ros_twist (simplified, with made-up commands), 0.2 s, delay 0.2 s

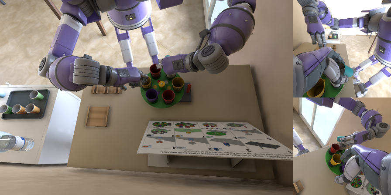R 479 -50 163, 0 0 -100, -17 99 0, 60, tips 15 9 124, 24 84 126, 6 84 125, -10 40 66. L 410 116 155, -59 2 -81, 2 100 2, 37, tips 15 -19 124, 24 -71 125, 7 -72 125, -10 -41 62. Camera 782 16 721, -39 -4 -92, 20 97 -13

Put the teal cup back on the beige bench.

right_twist: {linear: {x: 0.000, y: 0.000, z: 0.000}, angular: {x: 0.00, y: 0.00, z: 0.00}}
right_gripper: {position: 0.060}
right_thumb: {thumb_x: 0.000, thumb_y: 0.000, thumb_z: 0.000}
right_index: {index_x: 0.000, index_y: 0.000, index_z: 0.000}
right_middle: {middle_x: 0.000, middle_y: 0.000, middle_z: 0.000}
right_ring: {ring_x: 0.000, ring_y: 0.000, ring_z: 0.000}
left_twist: {linear: {x: -0.001, y: 0.000, z: 0.020}, angular: {x: -0.03, y: -0.64, z: 0.00}}
left_gripper: {position: 0.023}
left_thumb: {thumb_x: 0.000, thumb_y: 0.000, thumb_z: 0.000}
left_index: {index_x: 0.000, index_y: 0.000, index_z: 0.000}
left_middle: {middle_x: 0.000, middle_y: 0.000, middle_z: 0.000}
left_ring: {ring_x: 0.000, ring_y: 0.000, ring_z: 0.000}
